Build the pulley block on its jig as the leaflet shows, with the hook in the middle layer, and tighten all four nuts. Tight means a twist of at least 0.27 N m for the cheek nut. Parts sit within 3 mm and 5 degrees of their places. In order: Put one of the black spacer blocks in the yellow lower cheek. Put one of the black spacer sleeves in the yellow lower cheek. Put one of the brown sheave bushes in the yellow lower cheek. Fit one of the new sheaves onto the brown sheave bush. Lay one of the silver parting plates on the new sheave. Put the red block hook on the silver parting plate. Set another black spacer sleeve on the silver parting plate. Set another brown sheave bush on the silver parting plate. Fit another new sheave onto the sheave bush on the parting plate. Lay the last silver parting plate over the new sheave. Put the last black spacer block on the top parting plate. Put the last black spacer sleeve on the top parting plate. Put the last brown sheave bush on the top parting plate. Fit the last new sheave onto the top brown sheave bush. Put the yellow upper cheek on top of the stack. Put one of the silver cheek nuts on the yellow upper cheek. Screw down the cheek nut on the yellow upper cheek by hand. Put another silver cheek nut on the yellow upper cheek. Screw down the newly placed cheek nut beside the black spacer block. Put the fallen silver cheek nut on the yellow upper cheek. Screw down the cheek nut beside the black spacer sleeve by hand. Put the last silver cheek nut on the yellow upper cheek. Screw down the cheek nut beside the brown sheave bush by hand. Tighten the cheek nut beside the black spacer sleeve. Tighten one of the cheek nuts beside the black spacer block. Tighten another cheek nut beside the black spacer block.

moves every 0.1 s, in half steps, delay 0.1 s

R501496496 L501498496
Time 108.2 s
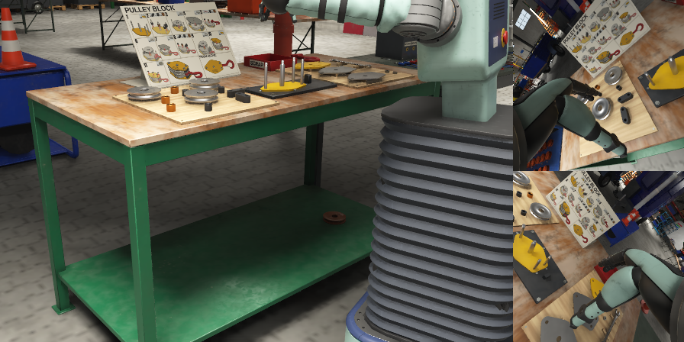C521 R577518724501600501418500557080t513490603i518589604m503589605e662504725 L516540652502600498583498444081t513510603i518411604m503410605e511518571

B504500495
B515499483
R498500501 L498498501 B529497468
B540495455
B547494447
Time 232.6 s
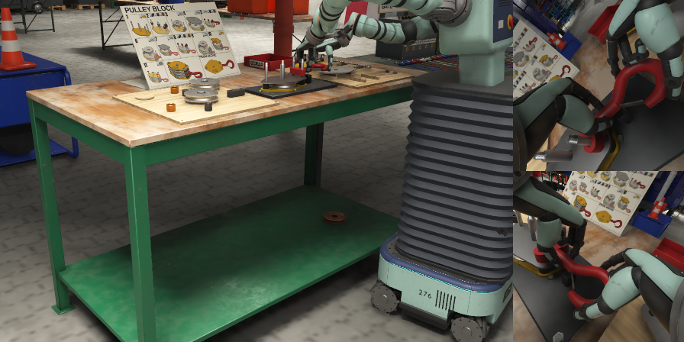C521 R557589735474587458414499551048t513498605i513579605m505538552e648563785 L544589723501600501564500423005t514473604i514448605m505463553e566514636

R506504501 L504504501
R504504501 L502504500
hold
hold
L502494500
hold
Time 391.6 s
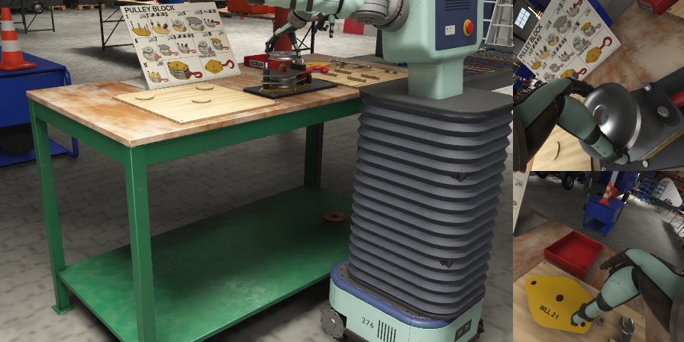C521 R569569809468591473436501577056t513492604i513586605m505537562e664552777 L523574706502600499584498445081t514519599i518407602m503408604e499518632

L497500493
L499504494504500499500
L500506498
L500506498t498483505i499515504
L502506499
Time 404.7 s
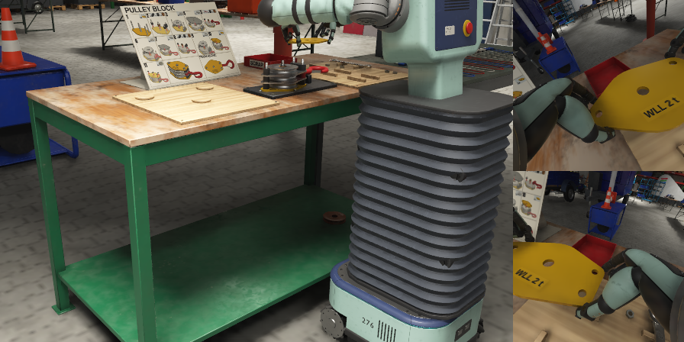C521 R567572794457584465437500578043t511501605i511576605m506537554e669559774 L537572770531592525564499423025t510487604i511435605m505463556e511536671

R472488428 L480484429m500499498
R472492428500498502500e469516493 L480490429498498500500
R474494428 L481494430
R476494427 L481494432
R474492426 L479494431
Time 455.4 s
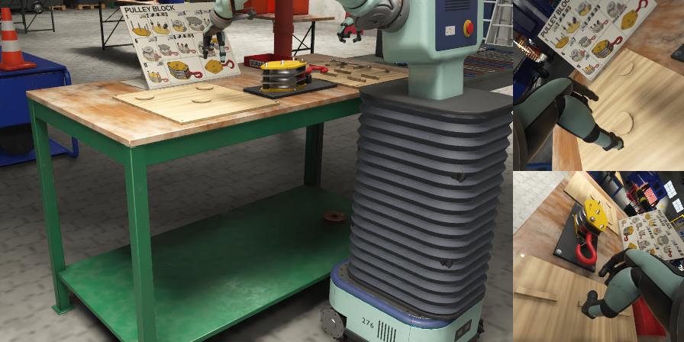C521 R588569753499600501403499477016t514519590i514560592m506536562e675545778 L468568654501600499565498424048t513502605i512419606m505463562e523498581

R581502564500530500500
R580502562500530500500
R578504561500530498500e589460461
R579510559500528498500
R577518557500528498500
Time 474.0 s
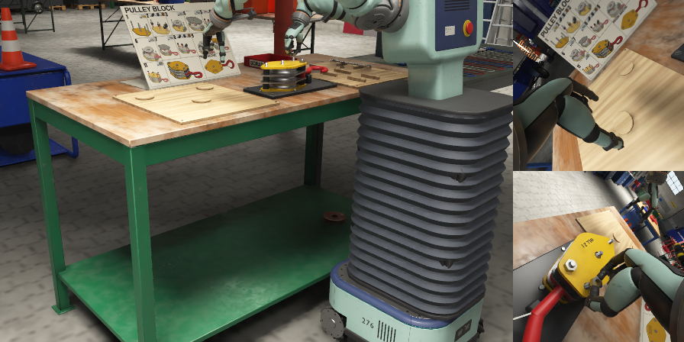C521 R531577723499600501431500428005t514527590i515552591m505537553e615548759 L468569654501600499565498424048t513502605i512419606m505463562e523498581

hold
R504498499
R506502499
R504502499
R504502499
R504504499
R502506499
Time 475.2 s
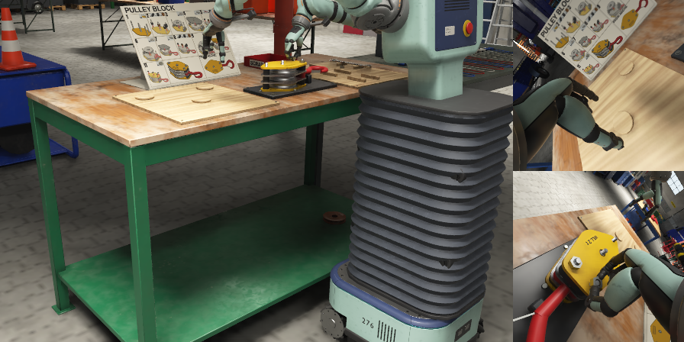C521 R532580722499600501431500428005t514527590i515552591m505537553e615550759 L468569654501600499565498424048t513502605i512419606m505463562e523498581

hold
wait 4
R504500501t500502499i501497498
R500502502t500501500i500499500
R489504510500498500500t500499500i500501500
R480504516t500498500i500502500
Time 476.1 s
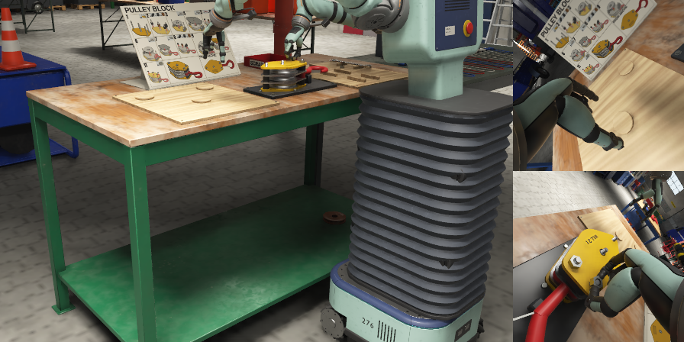C521 R531581723499600501431500428006t514526590i515553591m505537553e615550759 L468568654501600499565498424048t513502605i512419606m505463562e523498581

R488500491t500498500i500502500
R505498462t500496500i500504500m500499503
R531496466i499503500m500500505
R549496483t503498499m500500505
R537496511t507500499m500500503
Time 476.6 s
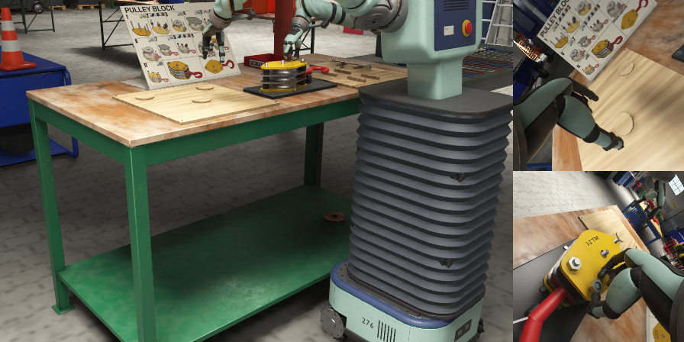C521 R532582720499600501432500427013t510521591i514557591m505537556e614550758 L468569655502600499565498424048t513502605i512419606m505463562e523498581

R508496537m500500502
R476498531t501500500m500500503
R458498515t499500500m500500502
R473496483i501497499
R504494458i500499500m500500501
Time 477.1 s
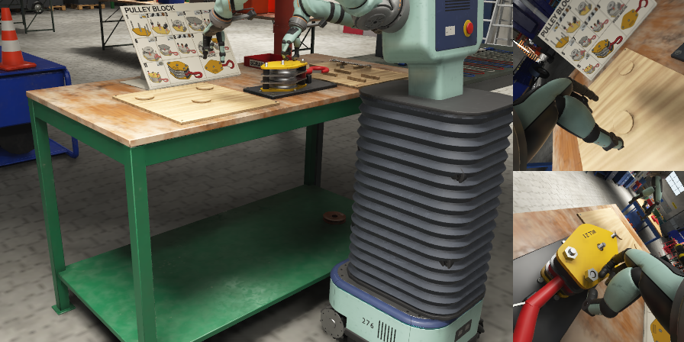C521 R529581724499600501432500427013t515521590i514558591m505537560e614549758 L468569654502600499565498424048t513502605i512419606m505463562e523498581

R534494467
R550496487m500500501
R534498512t506502499m500500501
R505500538t502501500
R474500533
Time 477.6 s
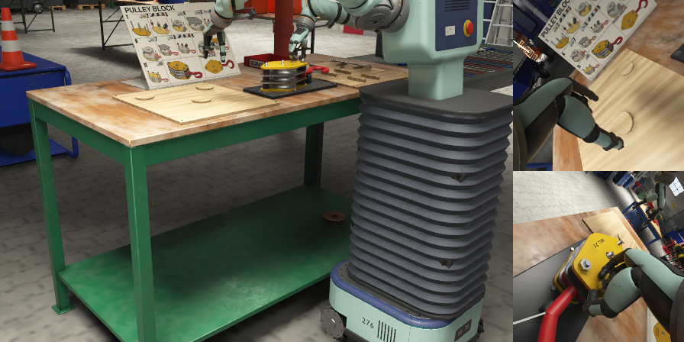C521 R535581723498600501432499427014t515522590i514560592m505537562e618551761 L469568654501600499565499424048t513502605i512419606m505463562e524498581

R454500514
R471500483
R502498457
R531496466
R548494487
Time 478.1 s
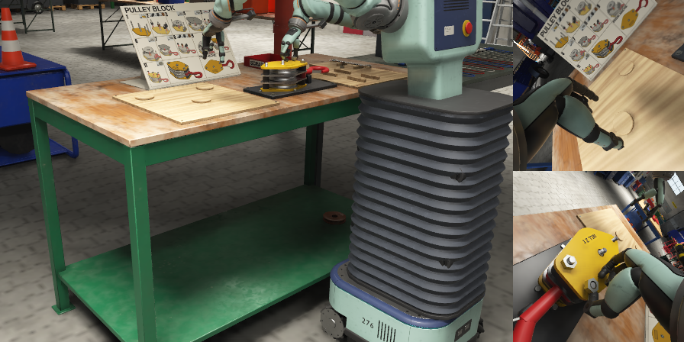C521 R530582721499600501431500427014t510520591i514557591m505537562e613549757 L468569655502600499565498424048t513502605i512419606m505463562e523498581

R536494513t506502499
R507496539
R476500533t501500500
R458500515
R473498483t499500500
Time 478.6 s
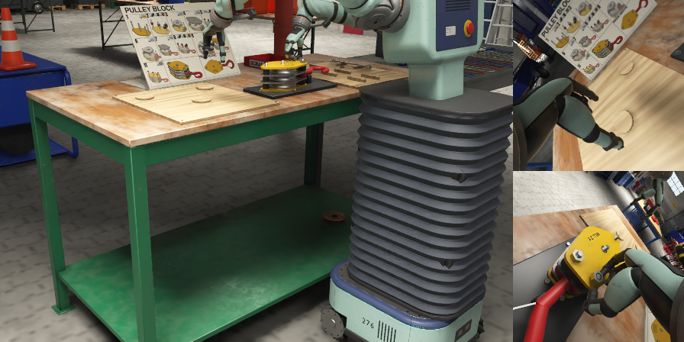C521 R531581725499600501432500427013t515522590i514558592m505537562e616550760 L468568654501600499565498424048t513502605i512419606m505463562e523498581

R499496459
R530496468
R550496489t502501500
R536496515t506502500
R507496541
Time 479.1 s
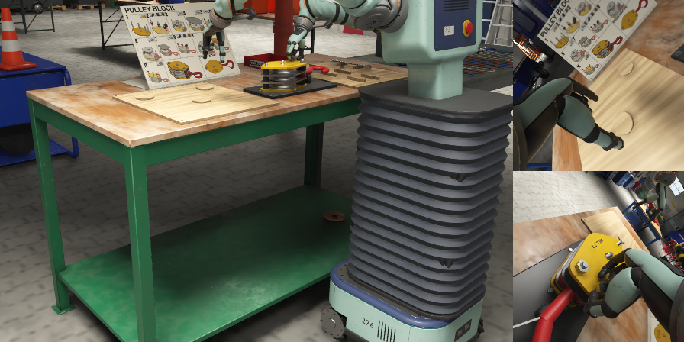C521 R535581720498600501432500427013t513521591i514557591m505537562e616550760 L468568655501600499565498424048t513502605i512419606m505463562e524498581

R475498535t501500500
R458502515
R473500483t499500500i500496499
R499498459i500499500
R531496466
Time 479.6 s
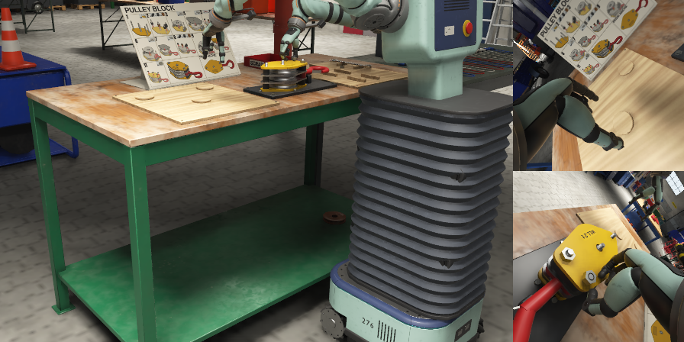C521 R529582723499600501432500427012t514522591i514556591m505537562e613549757 L468569655502600499565498424048t513502605i512419606m505463562e523498581

R548496489
R536496515t505501499i500501500
R507498539
R476498531t501500500
R459498517i500496499
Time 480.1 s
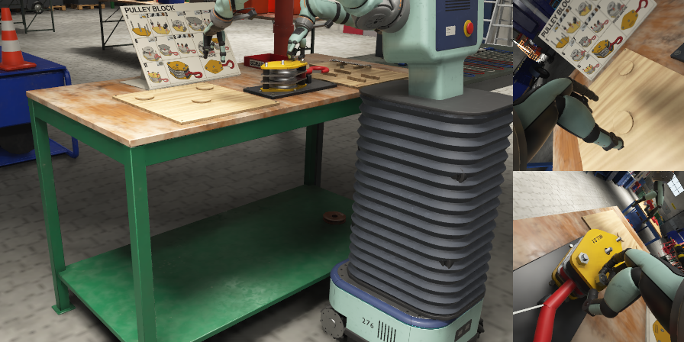C521 R534581724498600501432500427015t515522590i514562592m505537562e618550761 L469568654501600499565499424048t513502605i512419606m505463562e524498581

R471498508i500496499
R491496502i500499500
hold
hold
hold
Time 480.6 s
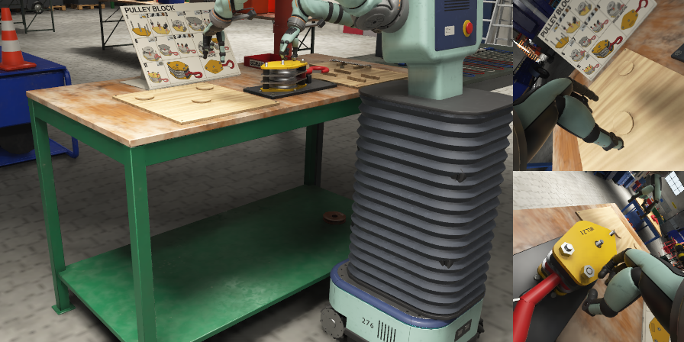C521 R528581726499600501432500427013t515521591i514557591m505537562e613549758 L468568654501600499565498424048t513502605i512419606m505463562e524498581

hold
hold
R502496500
hold
hold
hold
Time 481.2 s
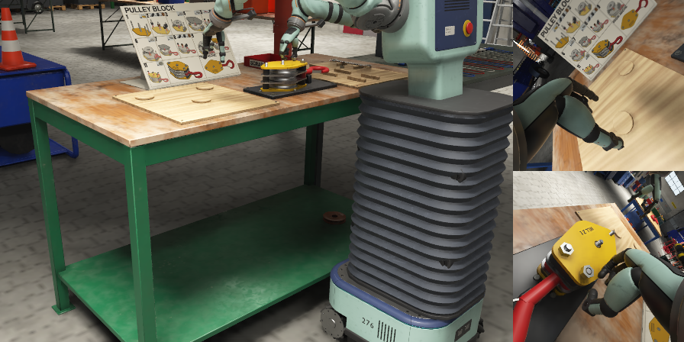C521 R528581726499600501432500427013t515521591i514557591m505537562e613549758 L468568654501600499565498424048t513502605i512419606m505463562e523498581

R508496475
R517498453
R535498465
R548498487
R534496514t504502499
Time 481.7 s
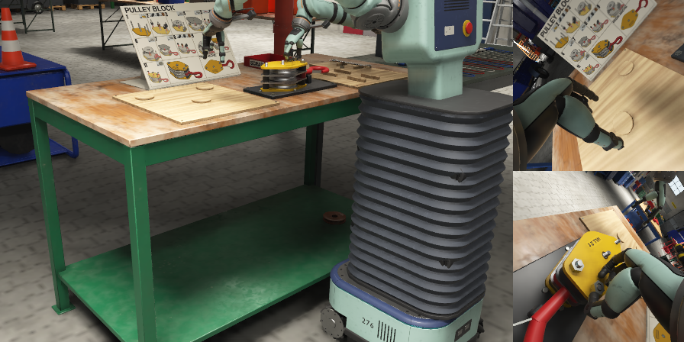C521 R533582720499600501432500427014t513520591i514557591m505537562e615550759 L468569655502600499565498424048t513502605i512419606m505463562e523498581

R505494538t501501499
R474496531
R456498514
R473498485i500496499
R501496459i500499500
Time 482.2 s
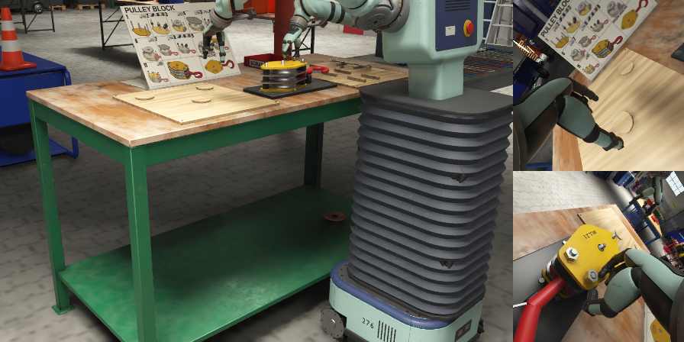C521 R529581724499600501432500427013t515522590i514558592m505537562e614549758 L468569654501600499565498424048t513502605i512419606m505463562e523498581

R532494467
R550496487t502501500
R536496515t505502500
R505498538t501501500
R474500531
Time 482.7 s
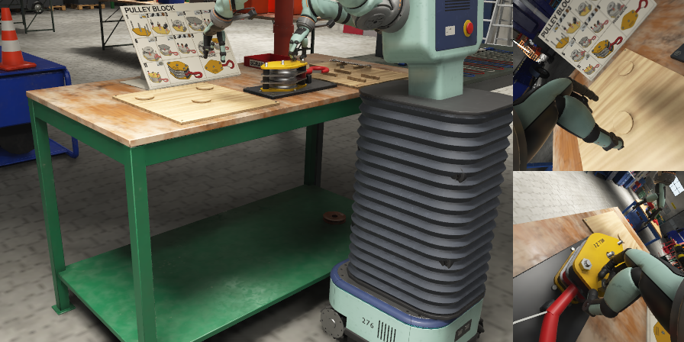C521 R536581722498600501432499427013t514521591i514558592m505537562e618550761 L469568654501600499565499424048t513502605i512419606m505463562e524498581

R455502516
R471502485i500496499
R501498459
R532496467
R548496487
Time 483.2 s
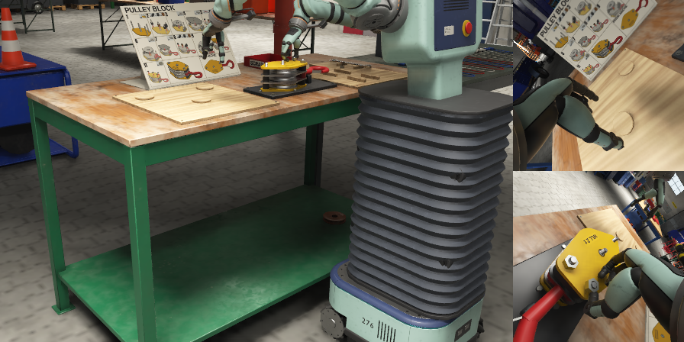C521 R530582721499600501432500427014t510520591i514557591m505537562e613549758 L468569655502600499565498424048t513502605i512419606m505463562e523498581

R533496516t505503499
R505498540t502501500
R474498531i500501500
R458500515
R473500485t499500500i500496499
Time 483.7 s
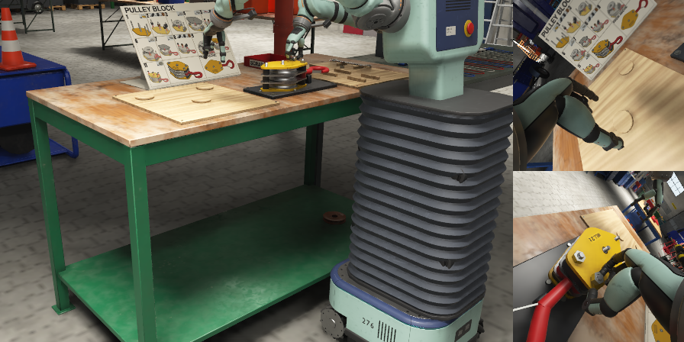C521 R530582725499600501432500427013t515522591i514558591m505537562e615549759 L468569654501600499565498424048t513502605i512419606m505463562e523498581

R501496461
R530494468
R548494487
R534496514t504502499i500501500
R505496538
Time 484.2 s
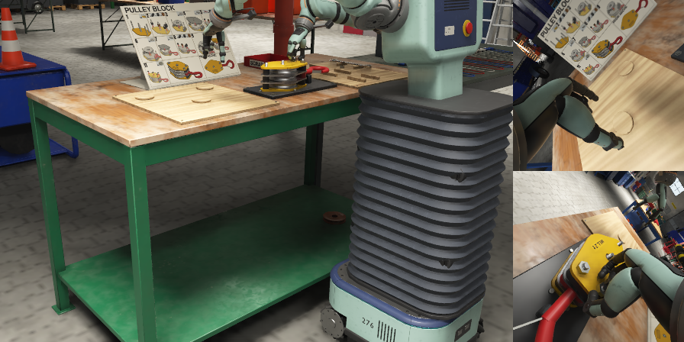C521 R535581720498600501432500427013t513521591i514556591m505537562e617550760 L468568654501600499565498424048t513502605i512419606m505463562e524498581

R474498531
R453498516
R471498483i500496499
R501496459
R532494467
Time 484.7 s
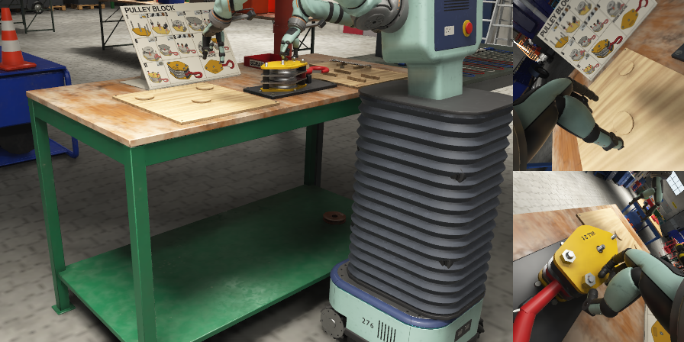C521 R529582722499600501432500427013t514521590i514557591m505537562e613548758 L468569655502600499565498424048t513502605i512419606m505463562e523498581

R549494485
R534494512
R505494540
R476498533
R458502515
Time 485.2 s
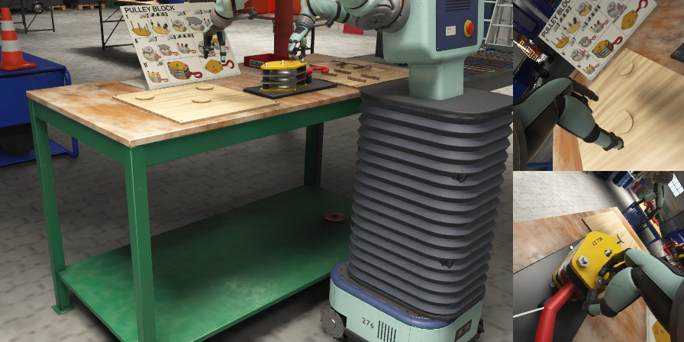C521 R533581724499600501432500427014t514521590i514560592m505537562e616549760 L469568654501600499565499424048t513502605i512419606m505463562e523498581

R473500483
R501498459
R533496465
R551496485t502502500
R534496512
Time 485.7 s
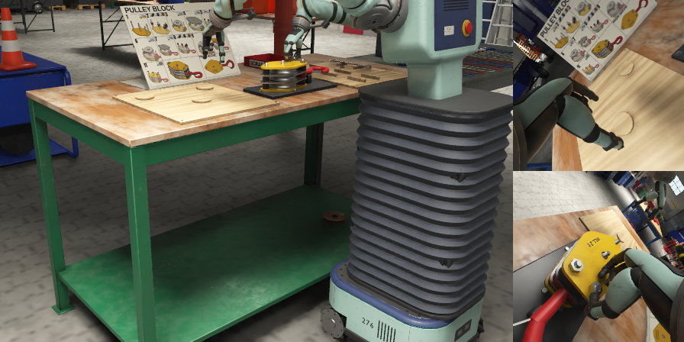C521 R533581720499600501432500427014t512520591i514557591m505537562e615549759 L468569655501600499565498424048t513502605i512419606m505463562e523498581

R505498538
R474500533
R456500522
R469500509
hold
